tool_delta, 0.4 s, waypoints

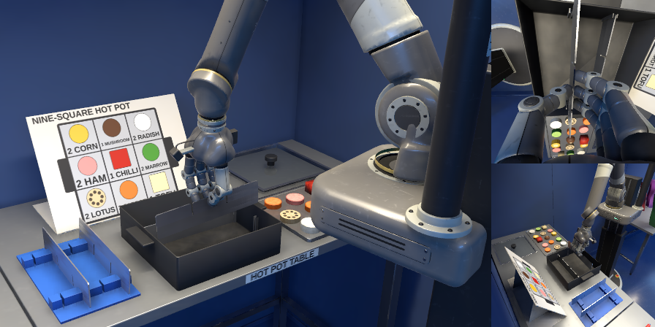R -65 573 1185, -2 99 14, -59 -12 80, 0, tips 0 -11 175, 30 9 178, 0 9 177, -30 8 177. Base. Camera 725, 1 38 92, 100 -3 0

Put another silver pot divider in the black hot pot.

R507498507500505500501t500518490i500491496m500491496r500490496 B500500500
